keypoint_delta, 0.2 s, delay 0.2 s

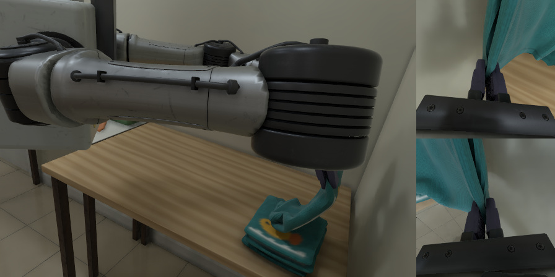R 292 277 492, 42 87 -25, 74 -49 -46, 7. L 366 279 613, 42 87 -27, -74 50 45, 7. Base. Camera 533, 5 40 92, 99 -12 0

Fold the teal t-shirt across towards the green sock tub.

R498467500491505509487512514 L492468502491504512486512517 B500500500
